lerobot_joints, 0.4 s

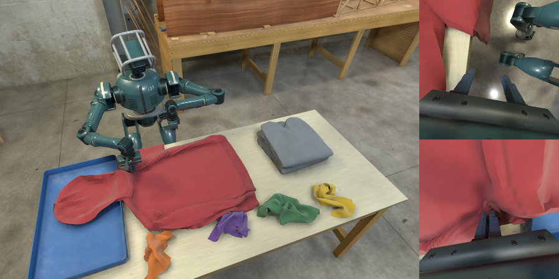R joints 81 23 -69 73 -99 108 47, 537 -136 848, -9 0 -100, 0 -100 0, 4. L joints 90 48 -87 137 -89 88 -1, 303 134 831, 3 -7 -100, -100 -1 -3, 60. Torso joints 248. Base. Camera 1502 -20 1938, -68 23 -70, 32 95 0
{"right_j1.pos": 81.3, "right_j2.pos": 23.3, "right_j3.pos": -69.0, "right_j4.pos": 72.9, "right_j5.pos": -99.3, "right_j6.pos": 107.6, "right_j7.pos": 47.4, "right_grip.pos": 4, "left_j1.pos": 90.3, "left_j2.pos": 48.3, "left_j3.pos": -86.7, "left_j4.pos": 137.0, "left_j5.pos": -88.7, "left_j6.pos": 88.4, "left_j7.pos": -0.8, "left_grip.pos": 55, "t1.pos": 248.1, "forward.pos": 0.0, "left.pos": 0.0, "turn_left.pos": 0.0}

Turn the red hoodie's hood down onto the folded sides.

{"right_j1.pos": 81.5, "right_j2.pos": 23.2, "right_j3.pos": -69.0, "right_j4.pos": 72.8, "right_j5.pos": -99.3, "right_j6.pos": 107.7, "right_j7.pos": 47.4, "right_grip.pos": 0, "left_j1.pos": 83.0, "left_j2.pos": 44.3, "left_j3.pos": -95.5, "left_j4.pos": 137.9, "left_j5.pos": -102.4, "left_j6.pos": 83.8, "left_j7.pos": 4.7, "left_grip.pos": 55, "t1.pos": 246.0, "forward.pos": 0.1, "left.pos": 0.1, "turn_left.pos": 0.0}
